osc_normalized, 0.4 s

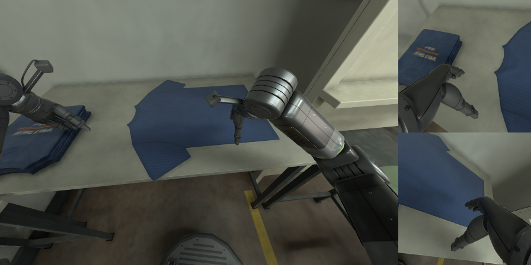R 492 -83 130, 0 0 -100, 100 0 0, 96, tips 15 -12 123, 21 106 124, 4 106 125, -13 107 122, -28 104 102. L 469 466 127, 11 -42 -90, -53 -79 30, 96, tips 15 12 123, 21 -106 124, 4 -106 125, -13 -107 122, -28 -104 102. Base. Head 5 38. Camera 162 10 461, 67 7 -74, 9 -100 -1

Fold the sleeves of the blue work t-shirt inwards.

[0.000, 0.000, 0.000, 0.000, 0.000, 0.000, -1.00, 0.000, 0.000, 0.000, 0.000, 0.000, 0.000, 0.000, 0.000, 0.000, 0.000, 0.000, 0.000, 0.000, 0.000, 0.000, 0.149, -0.614, 0.098, 0.008, -0.009, -0.231, -1.00, 0.000, 0.000, 0.000, 0.000, 0.000, 0.000, 0.000, 0.000, 0.000, 0.000, 0.000, 0.000, 0.000, 0.000, 0.000, 0.000, 0.000, 0.000, 0.000, 0.000]
